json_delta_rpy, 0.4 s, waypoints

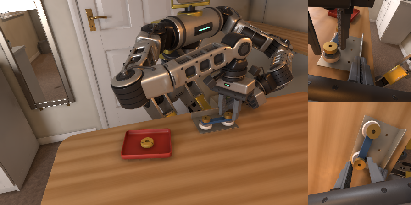R 362 -212 824, 0 1 -100, -100 1 0, 34. L 317 -165 802, -50 -74 -45, -83 56 0, 3. Base. Camera 612 -709 1189, -67 55 -51, 67 73 -9

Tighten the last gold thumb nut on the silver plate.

{"right": {"position": {"x": -0.3, "y": 0.5, "z": 0.6}, "rotation": {"roll": 0.0, "pitch": 0.0, "yaw": 3.6}}, "left": {"position": {"x": -0.2, "y": 0.3, "z": 0.4}, "rotation": {"roll": 0.6, "pitch": 0.0, "yaw": 0.3}, "grip": 0.00}}
